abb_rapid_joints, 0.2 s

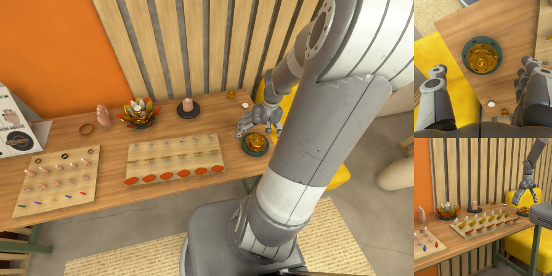R joints 28 14 6 127 -14 45 -103, 442 -163 109, 1 -1 -100, 33 94 0, 152, tips 0 -93 176, 30 90 178, 0 90 178, -30 90 178. Torso joints 660. Base. Head -10 56. Camera 10 144 772, 55 -10 -83, -17 -98 0
MoveAbsJ [28.5,14.3,5.9,126.8,-14.2,44.6,-102.9], vmax, fine, tool0;
g_MoveTo 152.3;
Set_thumb [0.0,-92.9,175.8];
Set_index [30.3,90.2,178.0];
Set_middle [0.0,90.2,177.9];
Set_ring [-30.3,90.1,177.9];
Set_torso [659.9];
Set_base [0.0,0.0,0.0];
Set_head [-10.0,55.9];

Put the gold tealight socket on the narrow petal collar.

MoveAbsJ [28.1,14.5,6.1,125.1,-14.8,46.4,-103.3], vmax, fine, tool0;
g_MoveTo 141.6;
Set_thumb [0.0,-80.8,175.8];
Set_index [30.3,78.2,178.0];
Set_middle [0.0,78.1,177.9];
Set_ring [-30.3,77.1,177.9];
Set_head [-10.1,55.9];
